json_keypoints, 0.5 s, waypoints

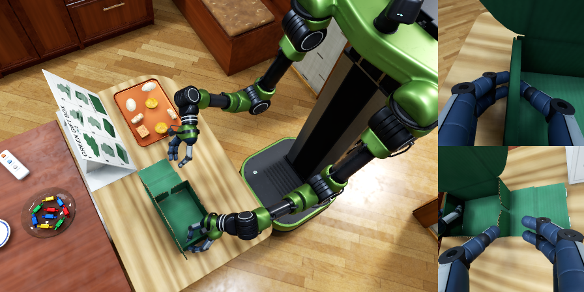R 623 -147 149, 59 34 -73, 11 -93 -34, 30, tips 0 -24 146, 12 23 147, -12 23 147. L 722 129 46, 78 2 -62, 3 -100 0, 4, tips 0 12 144, 12 -9 145, -12 -9 145. Base. Camera 846 356 1319, -29 -36 -88, -85 53 7
{"right": {"points": [552.3, -188.2, 236.9, 620.2, -124.0, 157.6, 625.9, -170.5, 140.5], "thumb": [0.0, -23.9, 145.6], "index": [11.5, 23.1, 146.5], "middle": [-11.5, 23.0, 146.5]}, "left": {"points": [628.5, 126.2, 120.8, 722.8, 117.2, 46.2, 722.1, 140.7, 46.1], "thumb": [0.0, 11.7, 143.6], "index": [11.5, -8.8, 145.0], "middle": [-11.5, -9.1, 145.1]}, "base": [0.0, 0.0, 0.000]}

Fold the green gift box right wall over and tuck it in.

{"right": {"points": [557.1, -260.4, 217.1, 622.3, -188.0, 144.9, 628.1, -218.3, 128.2], "thumb": [0.0, -16.3, 144.1], "index": [11.5, 17.0, 145.5], "middle": [-11.5, 16.9, 145.5]}, "left": {"points": [627.9, 133.7, 120.4, 723.0, 122.1, 47.5, 722.4, 142.0, 46.2], "thumb": [0.0, -7.7, 134.3], "index": [11.5, 6.2, 137.9], "middle": [-11.5, 6.0, 138.0]}}
